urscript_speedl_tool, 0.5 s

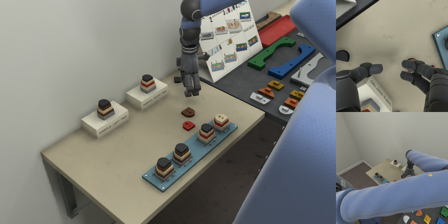R 90 903 1262, 1 100 -3, 25 -3 -97, 41, tips 0 -33 158, 15 31 160, -15 31 160. Base. Camera 967, 1 63 78, 100 -1 0

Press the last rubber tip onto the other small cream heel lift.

speedl(in_tool([-0.002, -0.261, 0.054, 0.00, -0.01, 0.66]), a=5)
rq_move(186)
set_thumb([0.000, 0.000, 0.000])
set_index([0.000, 0.000, 0.000])
set_middle([0.000, 0.000, 0.000])
set_base([0.000, 0.000, 0.000])
